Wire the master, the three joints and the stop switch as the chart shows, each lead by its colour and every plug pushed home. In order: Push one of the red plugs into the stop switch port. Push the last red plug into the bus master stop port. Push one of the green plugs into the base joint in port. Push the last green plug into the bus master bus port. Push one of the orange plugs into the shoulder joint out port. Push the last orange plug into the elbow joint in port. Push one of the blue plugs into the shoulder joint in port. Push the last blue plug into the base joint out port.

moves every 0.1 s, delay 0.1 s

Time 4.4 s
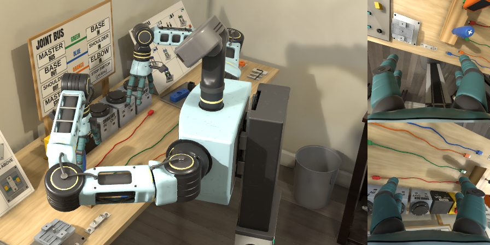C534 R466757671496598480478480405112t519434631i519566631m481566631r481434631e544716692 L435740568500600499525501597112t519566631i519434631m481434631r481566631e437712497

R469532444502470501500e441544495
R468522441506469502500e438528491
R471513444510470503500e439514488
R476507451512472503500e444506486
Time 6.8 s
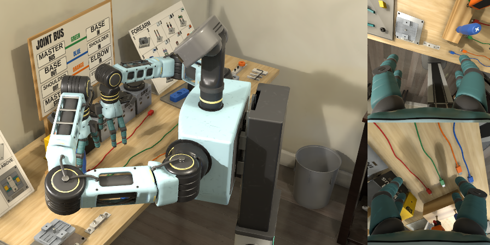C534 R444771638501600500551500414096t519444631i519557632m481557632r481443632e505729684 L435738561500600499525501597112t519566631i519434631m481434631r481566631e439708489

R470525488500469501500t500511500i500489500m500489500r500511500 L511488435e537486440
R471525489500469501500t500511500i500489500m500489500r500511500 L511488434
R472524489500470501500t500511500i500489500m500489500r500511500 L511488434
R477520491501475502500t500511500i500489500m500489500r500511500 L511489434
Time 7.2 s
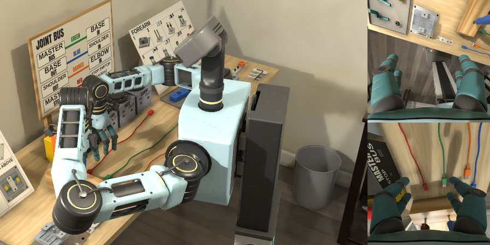C534 R433780634502600500581499441069t519459631i519544631m481544632r481456632e495732676 L438734537499600500525500597112t519566631i519434631m481434631r481566631e455703463

R482515493500481502500t500511500i500489500m500489500r500511500 L511489435
R490509497500489502500t500512500i500489500m500489500r500511500 L511489436
R496504499500495501500t500511500i500488500m500488500r500512500 L511490441
Rt500506499i500489499m500489499r500511499 L509492456
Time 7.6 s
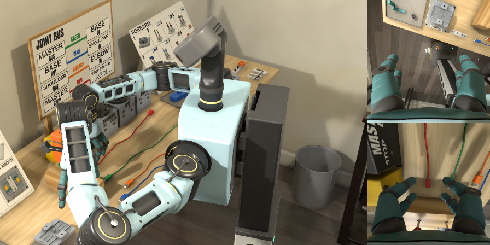C534 R427785631501600501591499459047t519470632i519533632m481533632r481467632e492733673 L441731517500600500525500597112t519566631i519434631m481434631r481566631e468706452

Rt500504499i500494499m500494499r500506499 L506495472
Rt500503499i500496499m500496499r500504499 L503497483e513501495
Rt500508498i500491497m500491497r500509497 L502498488e509501497
R501499500t500502500i500495499m500495499r500505499 L502498490e507501498
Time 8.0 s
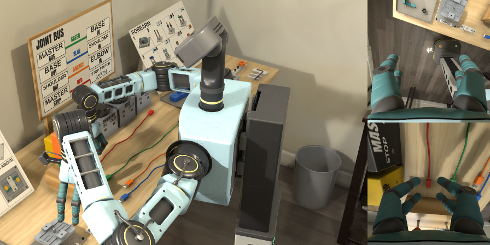C534 R426786631501600501592500460029t519478631i519523631m481523631r481477631e492733673 L443729504500600500525500597112t519566631i519434631m481434631r481566631e479709446

Rt500499501i500500501m500500501r500500501 Le504502499
L502499497e501500500
Le500500501
Rt500499500 Le500499501
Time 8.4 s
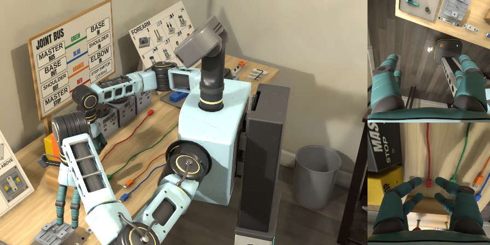C534 R427786631500600501592500460026t519479631i519521631m481521631r481479631e492733673 L443729501500600499525501597112t519566631i519434631m481434631r481566631e480709446

hold
hold
hold
hold
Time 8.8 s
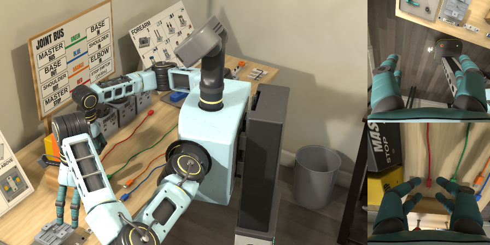C534 R427786631501600501592500460028t519478631i519522631m481522631r481478631e492733673 L443729501500600499525501597112t519566631i519434631m481434631r481566631e480709446

hold
R501499502
hold
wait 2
R501509500
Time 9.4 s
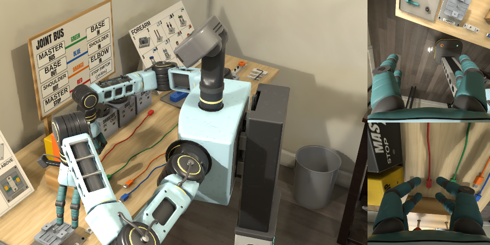C534 R427786632501600501592500460028t519478631i519522631m481522631r481478631e492733673 L443729501500600499525501597112t519566631i519434631m481434631r481566631e480709446

R501520500501501500500
R501530500502502500500
R501533500502502499500
R502532500502502500500
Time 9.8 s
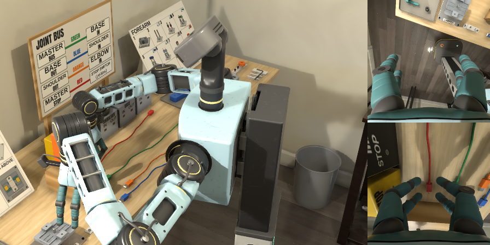C534 R426794631501600503591500459028t519478631i519522631m481522631r481478631e492737672 L443729501500600499525501597112t519566631i519434631m481434631r481566631e480709446

R502528500502502500500
R502519500
R501509500t500505500i500494500m500494500r500506500
R501503501
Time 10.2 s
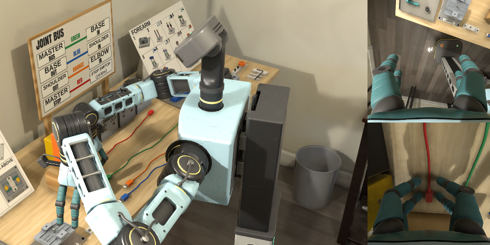C534 R427802631502600504590500457028t519478631i519522631m481522631r481478631e492739670 L443729501500600499525501597112t519566631i519434631m481434631r481566631e480709446

Rt500505500
Rt500505500i500494500m500494500r500506500
R501501501t500505500i500494500m500494500r500506500
Rt500505500i500494500m500494500r500506500
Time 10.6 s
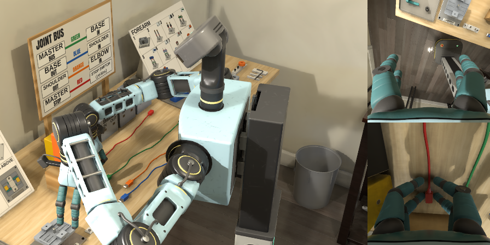C534 R427802631501600504590500457012t519486631i519514631m481516632r481485632e492739670 L443729501500600499525501597112t519566631i519434631m481434631r481566631e480709446

Rt500505500i500494500m500499500r500501500
Rt500505500i500494500m500499499
Rt500505500i500494500
Rt500505500i500494500
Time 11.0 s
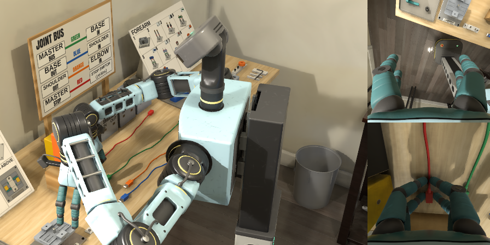C534 R427802631501600504590500457000t519492631i519508632m481516631r481486632e492739670 L443729501500600499525501597112t519566631i519434631m481434631r481566631e480709446

Rt500505500i500494500
Rt500506500i500493499m500499500
Rt500507500
Rt500507497i500489495m500492498r500509497
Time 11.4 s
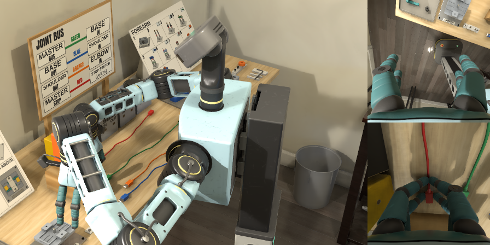C534 R427802631501600504590501457000t519493633i519507633m481516631r481486632e492739670 L443729501500600499525501597112t519566631i519434631m481434631r481566631e480709446

Rt500517490i500474485m500476489r500524489
Rt500525483i500462473m500465479r500536478
Rt500527482i500460469m500462476r500538475
Rr500537475
Rt500525484
hold
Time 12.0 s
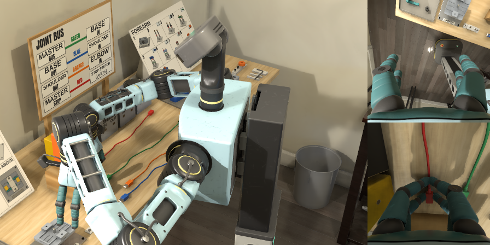C534 R427802631502600504590500457000t519496631i519506633m481514631r481489631e492739670 L443729501500600499525501597112t519566631i519434631m481434631r481566631e480709446

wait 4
R502499501
R504491499499500500500
R508481497498501501500
R511469494498505501500
R513464493498511501500
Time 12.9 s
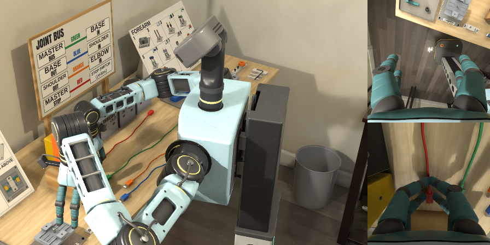C534 R428797630501600503590501456000t519497631i519506633m481514631r481489631e493738672 L443729502500600499525501597112t519566631i519434631m481434631r481566631e480709446

R511468494498520501500
R507477496499527501500
R503488497499531500500
R501494498499532499500
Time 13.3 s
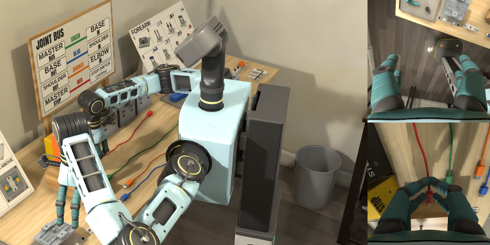C534 R431788629500600502577501436000t519497631i519506633m481514631r481489631e494736674 L443729501500600499525501597112t519566631i519434631m481434631r481566631e480709446

R500497499499533499500
R500498499500533500500
R500498499500533500500e498500498
R500498499500533500500
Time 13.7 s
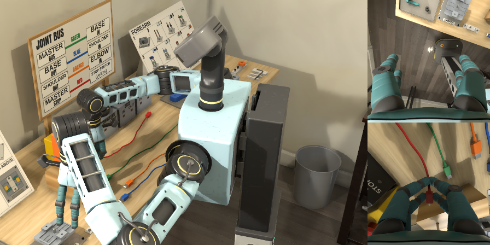C534 R431787629501600501546500411000t519497631i519506633m481514631r481489631e494737673 L443729501500600499525501597112t519566631i519434631m481434631r481566631e480709446

R500498499500533500500
R500499499500533500500
R500499499500533500500
R500499499500533500500
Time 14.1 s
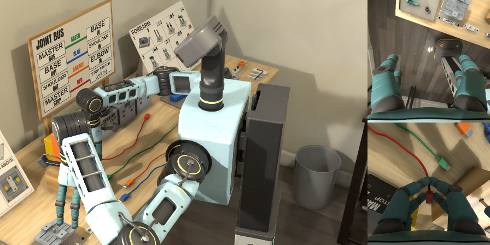C534 R431787629501600500502500400000t519497631i519506633m481514631r481489631e493738672 L443729501500600499525501597112t519566631i519434631m481434631r481566631e480709446

R499499500500533501500
R497500501500532501500
R493506504500530500500
R489512507500526500500
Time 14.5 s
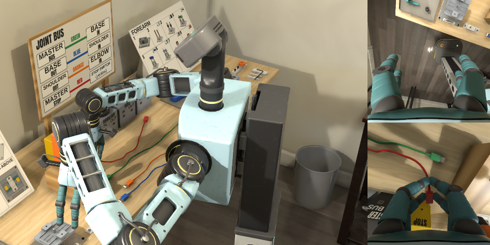C534 R430787629501600500468500405000t519497631i519506633m481514631r481489631e493739672 L443729501500600499525501597112t519566631i519434631m481434631r481566631e480709446

R485515509500518500500
R485516509500510501500
R490511507
hold
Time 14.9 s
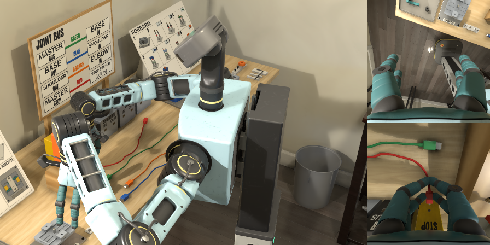C534 R424792632501600500449501414000t519497631i519506633m481514631r481489631e491742669 L443729501500600499525501597112t519566631i519434631m481434631r481566631e480709446

hold
hold
hold
hold
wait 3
